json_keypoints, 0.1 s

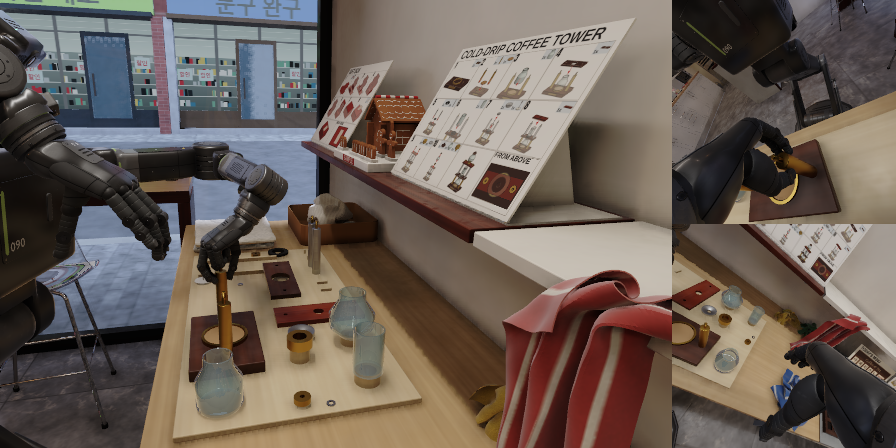R 361 -242 1095, 0 0 -100, 99 17 0, 96, tips 15 -12 123, 21 106 124, 4 106 125, -13 107 122, -28 104 102. L 389 140 902, 0 0 -100, 87 50 0, 18, tips 14 -29 124, 24 -62 125, 6 -62 126, -10 -43 56, -22 -42 51. Base. Camera 642 -770 1281, 0 96 -27, 100 1 2
{"right": {"points": [360.2, -242.3, 1215.2, 303.4, -251.7, 1095.0, 417.7, -231.9, 1095.4], "thumb": [15.0, -12.0, 123.1], "index": [21.1, 105.7, 124.2], "middle": [4.0, 106.2, 125.3], "ring": [-12.5, 106.7, 121.6], "little": [-28.1, 104.4, 102.2]}, "left": {"points": [388.9, 140.2, 1022.2, 405.1, 149.4, 902.1, 372.2, 130.3, 902.3], "thumb": [14.1, -29.2, 124.0], "index": [24.1, -62.2, 124.8], "middle": [6.4, -62.3, 125.5], "ring": [-9.8, -43.1, 55.8], "little": [-22.1, -41.7, 51.3]}, "base": [0.0, 0.0, 0.000]}

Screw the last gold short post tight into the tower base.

{"right": {"points": [360.0, -242.4, 1215.1, 303.4, -251.8, 1094.9, 417.7, -232.0, 1095.4], "thumb": [14.9, -11.9, 123.1]}, "left": {"points": [388.0, 140.4, 1021.8, 398.3, 146.3, 901.9, 378.9, 134.0, 901.8], "thumb": [14.2, -37.2, 122.0], "index": [23.9, -60.0, 124.3], "middle": [6.1, -57.4, 123.6], "ring": [-9.9, -42.5, 56.3], "little": [-21.6, -41.3, 51.6]}, "base": [0.0, -0.1, 0.000]}
